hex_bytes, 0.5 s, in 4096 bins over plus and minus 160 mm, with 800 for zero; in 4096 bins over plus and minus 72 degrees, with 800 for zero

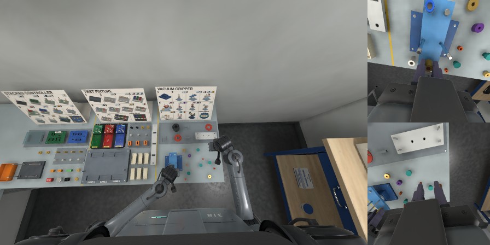R 197 825 92, 0 100 0, 100 0 3, 28. L -74 893 -55, 0 100 0, 100 0 3, 20. Base. Camera 981, 0 95 31, 100 0 0

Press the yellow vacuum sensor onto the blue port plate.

800800800800800800B3B8017F9861800800800E5B800800800
